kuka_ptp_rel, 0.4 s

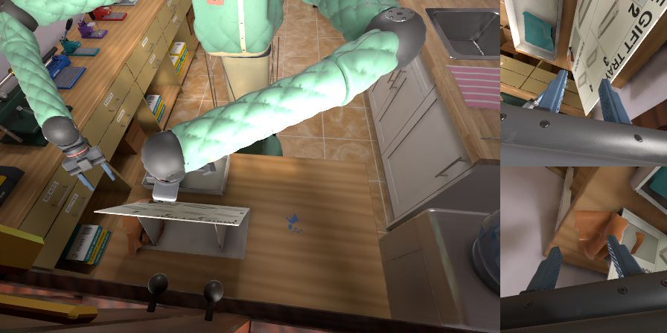R joints 80 68 -99 108 75 -50 -1, 767 -405 166, 35 22 -91, -69 72 -9, 62. L joints 94 24 -98 85 112 -69 -30, 849 -60 340, -11 -36 -93, 99 5 -14, 44. Torso joints 827. Base. Camera 1087 207 868, -52 -10 -85, -11 99 -5

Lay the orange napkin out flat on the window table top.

R: PTP_REL {A1 -2.08, A2 0.08, A3 -0.63, A4 4.24, A5 -13.04, A6 5.66, A7 21.40}
R: GRIP(55.0)
L: PTP_REL {A1 -4.19, A2 -3.53, A3 2.67, A4 -10.80, A5 7.64, A6 -4.66, A7 -6.48}
SET_torso({t1 2.4})
